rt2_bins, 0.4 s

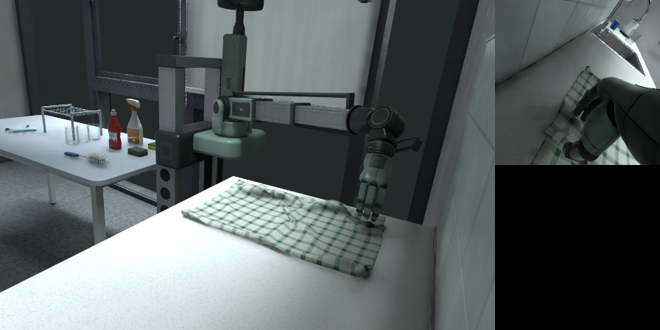R 796 -539 957, 0 -1 -100, 5 -100 1, 44, tips 15 17 124, 21 76 125, 4 76 125, -13 76 122. Camera 869 -1353 1292, -45 84 -30, 87 49 7

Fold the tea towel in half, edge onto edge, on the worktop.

0 128 128 110 128 128 128 153 128 132 128 128 125 128 128 126 128 128 125 128
